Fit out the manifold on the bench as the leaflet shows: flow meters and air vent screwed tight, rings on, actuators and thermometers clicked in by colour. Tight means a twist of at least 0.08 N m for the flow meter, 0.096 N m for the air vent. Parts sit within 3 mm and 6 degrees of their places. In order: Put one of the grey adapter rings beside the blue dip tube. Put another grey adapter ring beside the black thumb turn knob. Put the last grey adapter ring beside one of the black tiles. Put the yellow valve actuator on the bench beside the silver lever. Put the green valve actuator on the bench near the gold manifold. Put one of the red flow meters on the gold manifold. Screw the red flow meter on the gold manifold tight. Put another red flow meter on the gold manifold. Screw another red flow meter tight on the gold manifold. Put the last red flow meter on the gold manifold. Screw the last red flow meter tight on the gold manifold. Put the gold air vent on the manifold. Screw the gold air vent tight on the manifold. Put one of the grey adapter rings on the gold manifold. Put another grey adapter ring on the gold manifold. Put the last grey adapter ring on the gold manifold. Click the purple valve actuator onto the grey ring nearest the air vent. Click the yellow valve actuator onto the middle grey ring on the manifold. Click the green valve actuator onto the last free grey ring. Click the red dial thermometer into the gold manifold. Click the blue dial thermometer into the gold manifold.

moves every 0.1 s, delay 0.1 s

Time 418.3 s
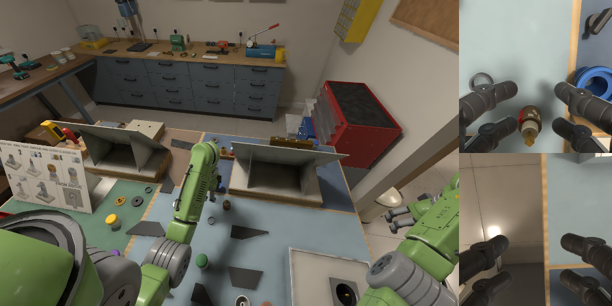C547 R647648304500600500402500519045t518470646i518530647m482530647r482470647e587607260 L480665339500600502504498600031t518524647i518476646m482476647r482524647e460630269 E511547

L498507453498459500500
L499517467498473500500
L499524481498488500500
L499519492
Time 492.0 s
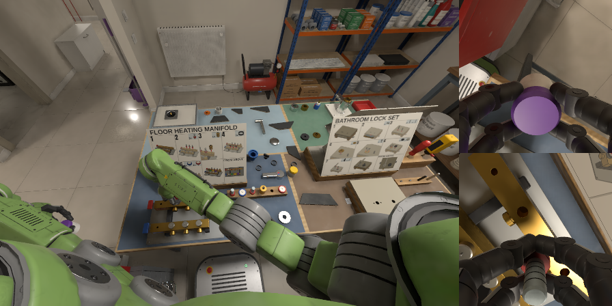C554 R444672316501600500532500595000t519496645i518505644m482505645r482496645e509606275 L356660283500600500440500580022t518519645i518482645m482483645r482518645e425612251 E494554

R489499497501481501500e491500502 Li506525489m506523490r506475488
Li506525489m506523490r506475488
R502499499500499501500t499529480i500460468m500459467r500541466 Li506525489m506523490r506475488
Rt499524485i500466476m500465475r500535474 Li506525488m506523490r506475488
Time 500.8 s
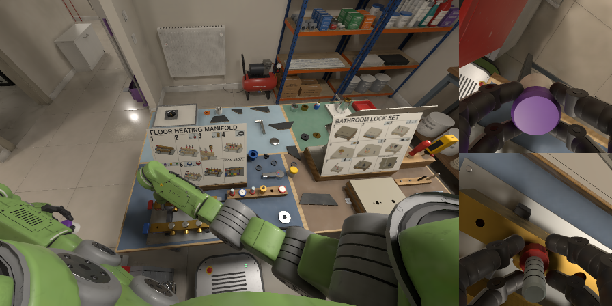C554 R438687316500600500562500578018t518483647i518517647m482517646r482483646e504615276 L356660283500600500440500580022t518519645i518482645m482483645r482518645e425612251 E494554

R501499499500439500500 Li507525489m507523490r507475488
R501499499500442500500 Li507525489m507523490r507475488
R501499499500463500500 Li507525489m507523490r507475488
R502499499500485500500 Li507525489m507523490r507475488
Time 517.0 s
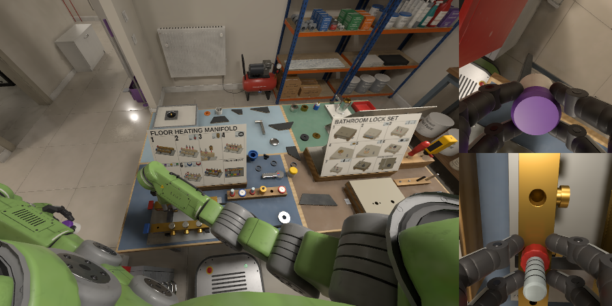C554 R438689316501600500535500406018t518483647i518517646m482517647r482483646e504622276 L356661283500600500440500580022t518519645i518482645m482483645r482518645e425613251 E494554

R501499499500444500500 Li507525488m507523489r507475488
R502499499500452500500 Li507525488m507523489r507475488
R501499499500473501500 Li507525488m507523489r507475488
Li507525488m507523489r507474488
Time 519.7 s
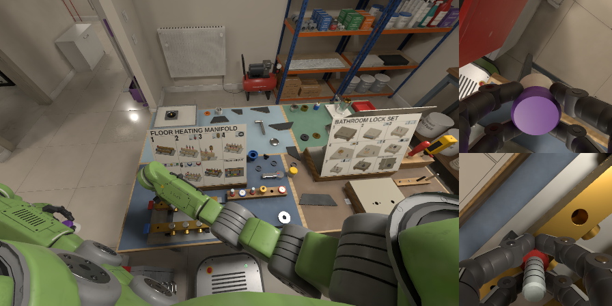C554 R438689316501600500569499428000t519495647i518505646m482505646r482493646e504622276 L356661283500600500440500580022t518519645i518482645m482483645r482518645e425613251 E494554

R502498500501553500500m500456463r500544464 Li507525488m507523489r507474488
R502498500500553500500t499533476i500456463 Li507525488m507523489r507474488
R502498500500553501500 Li507525488m507523489r507474488
R502498500500553500500 Li507525488m507523489r507475488
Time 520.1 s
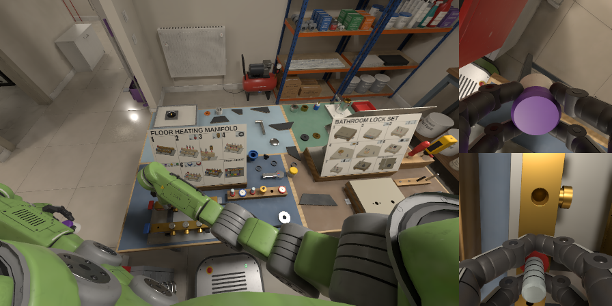C554 R438689316501600500502500400000t519496646i518505646m482504646r482495646e505623276 L356661283500600500440500580022t518519645i518482645m482483645r482518645e425613251 E494554

R503498500500553500500 Li507525488m507523489r507475488
R503498500500553500500 Li507525488m507523489r507475488
R503498499500553500500 Li507525488m507523489r507474488
R503498499500553500500 Li507525488m507523489r507474488
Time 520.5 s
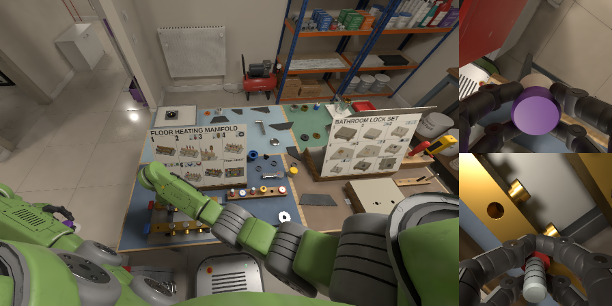C554 R439689316500600499433500426000t519496646i518505646m482504646r482495646e505625276 L356661283500600500440500580022t518519645i518482645m482483645r482518645e426613251 E494554

R503498499500553500500 Li507525488m507523489r507474488
R503498499500553500500 Li507525488m507523489r507475488
R502498499500553500500 Li507525489m507523490r507475488
R502498499500553500500 Li507525488m507523489r507475488
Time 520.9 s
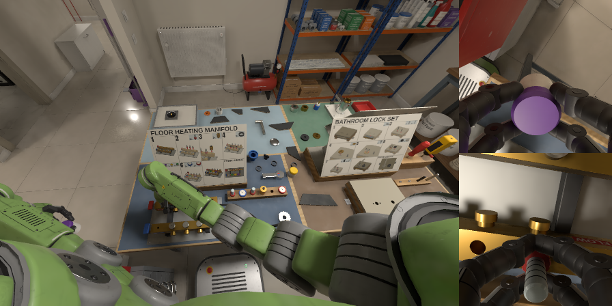C554 R439689316500600499400500492000t519496646i518505646m482505646r482496645e505626276 L356661283500600500440500580022t518519645i518482645m482483645r482518645e425613250 E494554

R502498499500553500500 Li507525488m507523489r507475488
R501499499501552500500 Li507525488m507523489r507475488
R501499500501537500500m500455462 Li507525488m507523489r507475488
Li507525488m507523489r507474488
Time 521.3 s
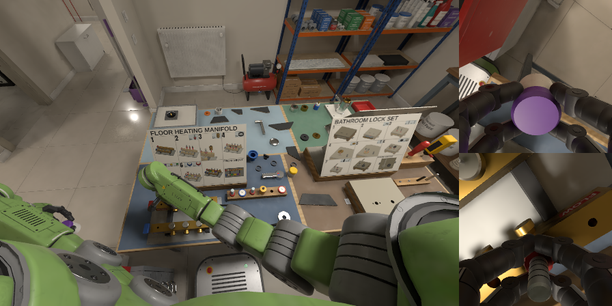C554 R438689316500600500420500560000t519495646i518504646m482505646r482496645e505627276 L356661283500600500440500580022t518519645i518482645m482483645r482518645e425613251 E494554

R501499500500504500500 Li507525488m507523489r507474488
Li507525488m507523489r507474488
Li507525488m507523489r507475488
Li507525489m507523490r507475488
Li507525489m507523490r507475488
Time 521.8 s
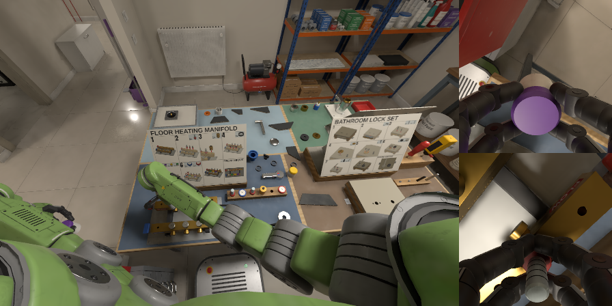C554 R438689316500600500424500565000t519495646i518504646m482505646r482496645e505627276 L356661283500600500440500580022t518519645i518482645m482483645r482518645e425613251 E494554

Rt500527482i500464473m500463472r500534474 Li507525488m507523489r507475488
Rt500509493i500486491m500485490r500513491 Li507525488m507523489r507475488
Rt500492499i500508500m500507499r500492500 Li507525488m507523489r507475488
Rt499489500i500513501m500511500r500487501 Li507525488m507523489r507475488
Li507525488m507523489r507474488
Ri500515503m500510502 Li507525488m507523489r507474488
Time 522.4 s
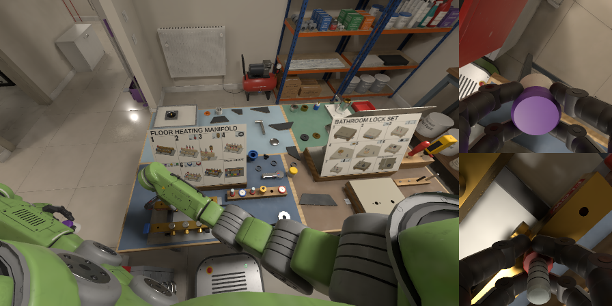C554 R438689316500600500424500565010t518485646i518511645m482513646r482486646e505627276 L356661283500600500440500580022t518519645i518482645m482483645r482518645e425613251 E494554

Ri500510502r500497501 Li507525488m507523489r507474488
R502499499i500503500m500502500 Li507525489m507523490r507475488
R502488498i500499500 Li507525489m507523490r507475488
R502474498m500499500 Li507525488m507523489r507475488
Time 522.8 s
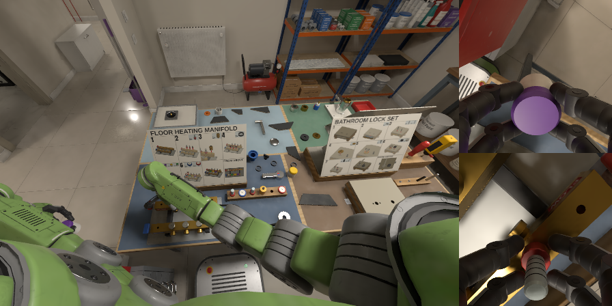C554 R439688316500600500424500565019t518483646i518518647m482517646r482483647e505627276 L356661283500600500440500580022t518519645i518482645m482483645r482518645e425613251 E494554

R506461500500496501500 Li507525488m507523489r507475488
R515456501500491500500 Li507525488m507523489r507475488
R530468504500480500500 Li507525488m507523489r507475488
R544487507499467499500e527502496 Li507525488m507523489r507474488
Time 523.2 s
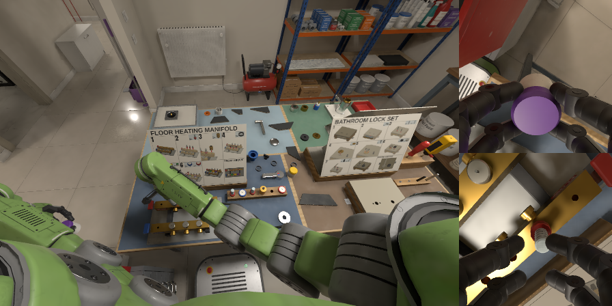C554 R444672317499600501416499554018t518483646i518517647m482517647r482483647e509626276 L356661283500600500440500580022t518519645i518482645m482483645r482518645e425613251 E494554

R555502509499459499500e534505493 Li507525488m507523489r507474488
R558506509500457499500 Li507525488m507523489r507474488
R558507509500458499500 Li507525489m508523490r507475488
R557508509500457498500 Li507525489m508523490r507475488
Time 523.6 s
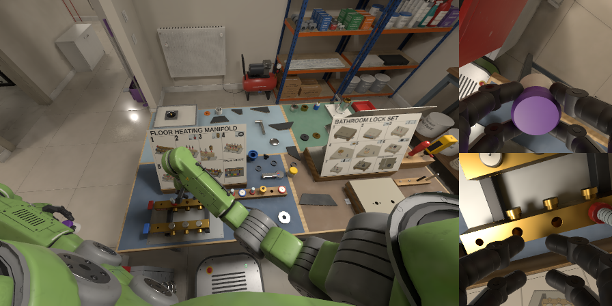C554 R466674322499600500400499499018t518483646i518517647m482517647r482483647e523629272 L356661283500600500440500580022t518519645i518482645m482483645r482518645e424613251 E494554

R557508509500457498500 Li507525488m508523489r507475488
R557508510500457499500 Li507525488m508523489r507475488
R558508510500457499500 Li507525489m507523490r507475488
R558508509500457499500 Li507525489m507523490r507475488
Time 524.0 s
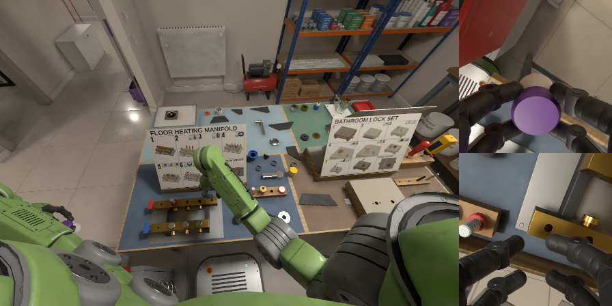C554 R489677326499600499418499443018t518483646i518517647m482517647r482483647e536630267 L356661283500600500440500580022t518519645i518482645m482483645r482518645e424613251 E494554

R558508509501458499500 Li507525488m508523489r507475488
R558508509501458499500 Li507525488m508523489r507475488
R558508509500457499500 Li507525488m508523489r507475488
R557508509500458499500 Li507525488m508523489r507475488
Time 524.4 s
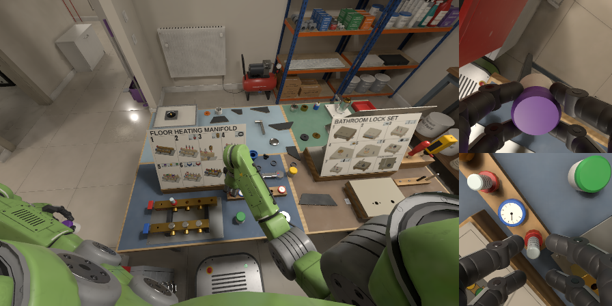C554 R512680330499600499465499406018t518483646i518517647m482517647r482483647e544629261 L356661283500600500440500580022t518519645i518482645m482483645r482518645e424613251 E494554

R551507508501462499500 Li507525488m508523489r507474488
R543506507501468499500 Li507525488m508523489r507474488
R527504504500480499500 Li507525488m508523489r507474488
R512502501500492499500 Li507525489m508523490r507475488
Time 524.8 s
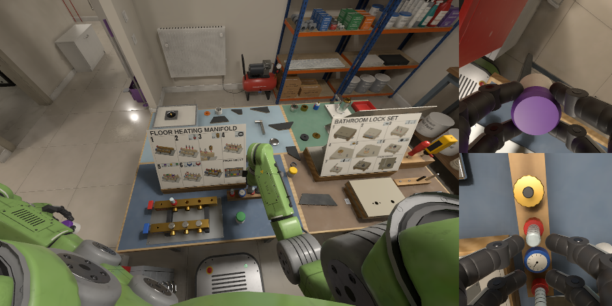C554 R529683334499600499508499400018t518483646i518517647m482517647r482483647e547627259 L355661283500600500440500580022t518519645i518482645m482483645r482518645e424613251 E494554

Li507525489m508523490r507475488
Li507525488m508523489r507475488
Li507525488m508523489r507475488
Li507525489m508523490r507475488
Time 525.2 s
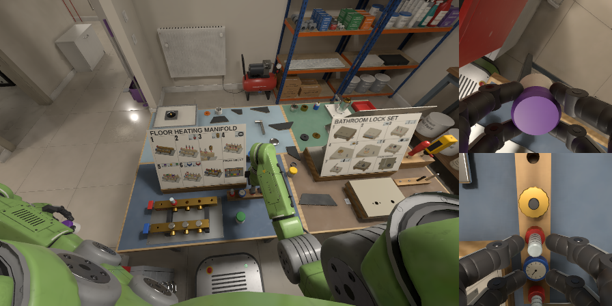C554 R529683334500600500509500400018t518483646i518517647m482517647r482483647e547627259 L356661283500600500440500580022t518519645i518482645m482483645r482518645e424613251 E494554

R501504499t500499500i500501500m500501500r500499500 Li507525488m508523489r507475488
R500515500 Li507525488m508523489r507475488
R499525500 Li507525488m508523489r507475488
R500532499e500508499 Li507525488m508523489r507475488
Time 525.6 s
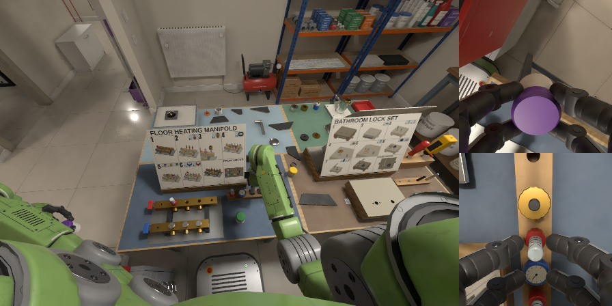C554 R529688334500600499509499400019t518482646i518518647m482517647r482483647e547629260 L356661283500600500440500580022t518519645i518482645m482483645r482518645e424613251 E494554

R501530499e500506498 Li507525488m508523489r507474488
R501524499 Li507525488m508523489r507474488
R501514499 Li507525488m508523489r507474488
R501506499 Li507525489m508523490r507475488
